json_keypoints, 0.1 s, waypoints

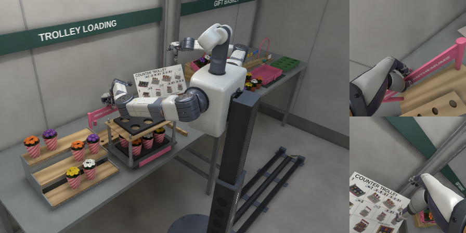R 579 -480 425, 37 -21 -91, 78 -45 43, 96, tips 15 -12 123, 21 106 124, 4 106 125, -13 107 122, -28 104 102. L 732 -20 176, 0 0 -100, -98 18 0, 6, tips 15 -36 125, 24 -56 126, 7 -58 126, -10 -40 66, -21 -39 59. Base. Camera -404 1156 1132, 42 -74 -53, -85 -52 6
{"right": {"points": [534.7, -454.3, 533.7, 533.3, -453.7, 400.4, 624.3, -506.1, 449.7], "thumb": [15.0, -12.0, 123.1], "index": [21.1, 105.7, 124.2], "middle": [4.0, 106.2, 125.3], "ring": [-12.5, 106.7, 121.6], "little": [-28.1, 104.4, 102.2]}, "left": {"points": [732.1, -20.6, 295.7, 719.7, -18.2, 175.7, 745.1, -22.8, 175.8], "thumb": [15.2, -36.3, 124.8], "index": [24.1, -56.2, 125.9], "middle": [6.5, -58.0, 125.8], "ring": [-10.1, -40.2, 65.8], "little": [-21.2, -38.6, 59.4]}, "base": [0.0, 0.0, 0.000]}

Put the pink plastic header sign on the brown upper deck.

{"right": {"points": [535.2, -454.1, 533.9, 533.9, -453.6, 400.7, 624.9, -505.9, 450.0]}, "left": {"points": [731.5, -19.8, 295.7, 722.5, -18.6, 175.6, 742.2, -22.2, 175.8], "thumb": [15.2, -41.3, 124.8], "index": [24.0, -51.8, 125.8], "middle": [6.5, -52.0, 125.8], "ring": [-10.2, -40.2, 65.0], "little": [-20.8, -38.7, 59.4]}, "base": [-0.1, -0.7, 0.000]}
